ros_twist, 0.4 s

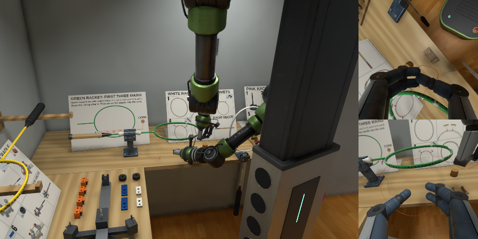R 407 79 882, 89 -24 -39, -28 -96 -5, 29, tips 0 -24 145, 12 22 146, -12 22 146. L 443 -73 898, 15 -30 -94, -37 87 -34, 0, tips 0 4 129, 12 -5 131, -12 -4 131. Base. Camera -555 660 1561, 79 -45 -42, -49 -87 3

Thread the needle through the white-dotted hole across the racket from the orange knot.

right_twist: {linear: {x: 0.001, y: 0.004, z: 0.005}, angular: {x: -0.03, y: -0.02, z: 0.00}}
right_gripper: {position: 0.029}
right_thumb: {thumb_x: 0.000, thumb_y: 0.000, thumb_z: 0.000}
right_index: {index_x: 0.000, index_y: 0.000, index_z: 0.000}
right_middle: {middle_x: 0.000, middle_y: 0.000, middle_z: 0.000}
left_twist: {linear: {x: 0.001, y: 0.002, z: 0.002}, angular: {x: -0.01, y: -0.01, z: -0.01}}
left_gripper: {position: 0.000}
left_thumb: {thumb_x: 0.000, thumb_y: 0.000, thumb_z: 0.000}
left_index: {index_x: 0.000, index_y: 0.000, index_z: 0.000}
left_middle: {middle_x: 0.000, middle_y: 0.000, middle_z: 0.000}
cmd_vel: {linear: {x: 0.000, y: 0.000}, angular: {z: 0.000}}
